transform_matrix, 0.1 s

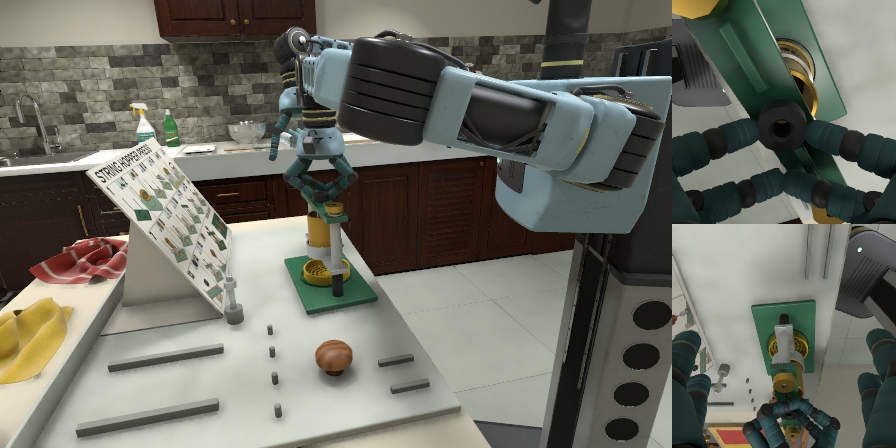R 527 -71 241, -10 24 -97, -92 -38 0, 112, tips 18 -66 131, 19 66 131, -19 66 131, -19 -66 131. L 455 68 174, 1 0 -100, 100 -1 1, 25, tips 19 20 108, 19 -22 110, -19 -6 108, -19 6 108. Base. Camera 295 754 377, 19 -92 -34, -98 -18 -4
right matrix: 0.371 -0.924 -0.098 0.527 -0.892 -0.384 0.240 -0.071 -0.260 -0.002 -0.966 0.241; gripper: 0.112; thumb: 0.018 -0.066 0.131; index: 0.019 0.066 0.131; middle: -0.019 0.066 0.131; ring: -0.019 -0.066 0.131
left matrix: 0.014 1.000 0.007 0.455 1.000 -0.014 0.001 0.068 0.001 0.007 -1.000 0.174; gripper: 0.025; thumb: 0.019 0.020 0.108; index: 0.019 -0.022 0.110; middle: -0.019 -0.006 0.108; ring: -0.019 0.006 0.108
base: 0.000 0.000 0.000

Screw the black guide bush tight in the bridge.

right matrix: 0.371 -0.924 -0.097 0.528 -0.892 -0.384 0.239 -0.071 -0.258 -0.002 -0.966 0.241
left matrix: 0.230 0.973 0.002 0.451 0.973 -0.230 0.004 0.069 0.005 0.001 -1.000 0.175; gripper: 0.010; thumb: 0.019 0.017 0.106; index: 0.019 -0.014 0.106; middle: -0.019 -0.003 0.106; ring: -0.019 0.003 0.106
